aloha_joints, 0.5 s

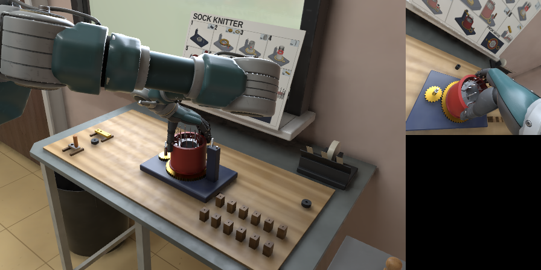R joints 72 52 -102 121 -153 86 -70, 485 -178 119, 4 -3 -100, 88 -48 5, 96, tips 16 -2 126, 21 111 121, 4 111 123, -13 106 121, -28 102 104. Torso joints 811. Base. Camera -298 -619 636, 79 39 -48, 46 -89 4
[1.254, 0.907, -1.786, 2.115, -2.674, 1.493, -1.227, 1.00, 0.016, -0.002, 0.126, 0.021, 0.111, 0.121, 0.004, 0.111, 0.123, -0.013, 0.106, 0.121, -0.028, 0.102, 0.104, 0.811, 0.000, 0.000, 0.000]

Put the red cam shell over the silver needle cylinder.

[1.243, 0.906, -1.792, 2.105, -2.695, 1.485, -1.220, 0.87, 0.015, 0.029, 0.127, 0.019, 0.093, 0.126, 0.005, 0.102, 0.124, -0.011, 0.100, 0.122, -0.028, 0.103, 0.103, 0.811, 0.000, 0.000, 0.000]
